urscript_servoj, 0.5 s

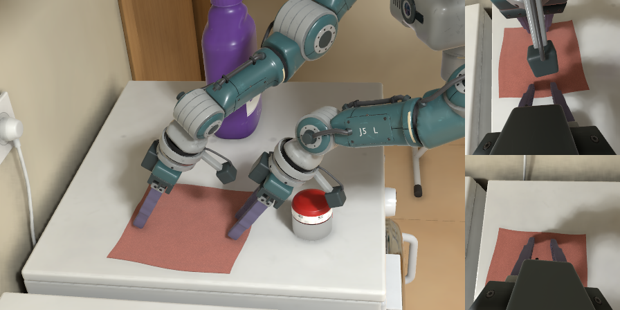R joints 50 1 -11 32 -18 -66 64, 507 -274 16, 31 -39 -86, -78 -63 0, 33. L joints 60 -10 -97 50 52 -37 24, 406 -150 16, 37 -45 -81, -78 -63 0, 33. Torso joints 634. Camera 872 582 749, -44 -69 -57, -81 58 -8
servoj([0.8733, 0.0173, -0.1845, 0.5627, -0.3172, -1.1589, 1.1117]) # right
rq_move(149) # right
servoj([1.0421, -0.1772, -1.6952, 0.8758, 0.9133, -0.6458, 0.4222]) # left
rq_move(149) # left
set_torso([0.634])

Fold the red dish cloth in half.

servoj([0.8617, 0.0185, -0.1846, 0.5789, -0.3164, -1.1644, 1.1102]) # right
rq_move(211) # right
servoj([1.0425, -0.1779, -1.6948, 0.8718, 0.9294, -0.6529, 0.4077]) # left
rq_move(210) # left
